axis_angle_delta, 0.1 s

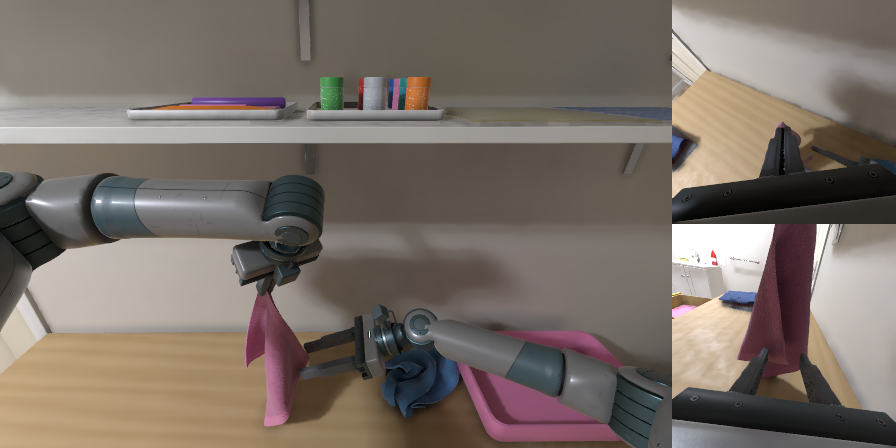R 613 62 892, 3 93 -38, 100 -3 0, 57. L 610 137 1093, 48 33 -81, 57 -82 -1, 3. Base. Head 0 25. Camera 149 0 1445, 90 0 -43, 0 -100 0

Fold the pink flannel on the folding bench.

right position: 0.0 0.5 -0.1; rotation: 0.32 0.16 -0.93 0.1
left position: 0.0 0.0 0.0; rotation: 0.44 0.05 0.90 0.1; gripper: 0.1
base: 0.0 0.0 0.0
head: 0.0 0.1
